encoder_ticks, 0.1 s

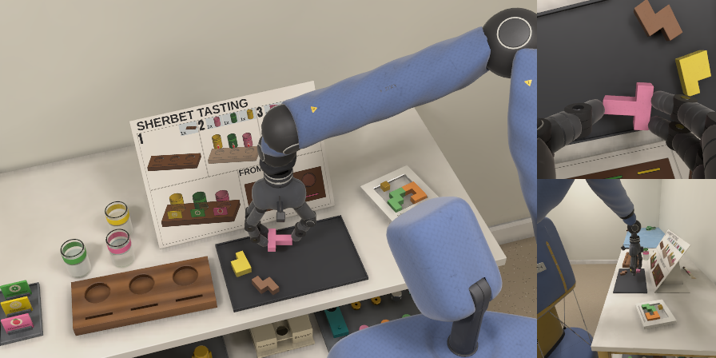R joints 124 -5 -105 105 -63 26 114, 558 272 67, 2 2 -100, 2 100 2, 49, tips 0 -36 177, 15 36 178, -15 36 178. Torso joints 455. Base. Camera -583 230 1389, 70 4 -71, 0 -100 -5
3460,1995,856,3244,1334,2349,3341,49,0,-36,177,15,36,178,-15,36,178,455,0,0,2048

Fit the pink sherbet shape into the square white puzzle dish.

3483,2075,850,3333,1367,2264,3309,34,0,-29,174,15,30,176,-15,30,176,456,0,0,2048
